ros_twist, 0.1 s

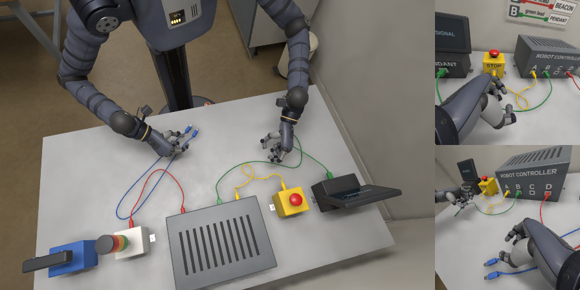R 377 -185 76, -3 77 -64, 98 -11 -18, 13, tips 15 27 124, 15 67 125, 6 43 74, -10 40 66, -22 39 60. L 582 39 75, -12 -69 -72, -98 17 0, 14, tips 17 -27 106, 17 -68 108, 6 -44 74, -10 -40 66, -21 -40 59. Base. Camera 710 -274 826, -31 23 -92, 55 84 2

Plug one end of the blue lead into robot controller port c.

right_twist: {linear: {x: -0.046, y: 0.043, z: -0.035}, angular: {x: -0.14, y: -0.29, z: 0.60}}
right_gripper: {position: 0.013}
right_thumb: {thumb_x: 0.000, thumb_y: 0.000, thumb_z: 0.000}
right_index: {index_x: 0.000, index_y: 0.000, index_z: 0.000}
right_middle: {middle_x: 0.000, middle_y: 0.000, middle_z: 0.000}
right_ring: {ring_x: 0.000, ring_y: 0.000, ring_z: 0.000}
right_little: {little_x: 0.000, little_y: 0.000, little_z: 0.000}
left_twist: {linear: {x: 0.000, y: 0.000, z: 0.000}, angular: {x: 0.00, y: 0.00, z: 0.00}}
left_gripper: {position: 0.014}
left_thumb: {thumb_x: 0.000, thumb_y: 0.000, thumb_z: 0.000}
left_index: {index_x: 0.000, index_y: 0.000, index_z: 0.000}
left_middle: {middle_x: 0.000, middle_y: 0.000, middle_z: 0.000}
left_ring: {ring_x: 0.000, ring_y: 0.000, ring_z: 0.000}
left_little: {little_x: 0.000, little_y: 0.000, little_z: 0.000}
cmd_vel: {linear: {x: 0.000, y: 0.000}, angular: {z: 0.00}}
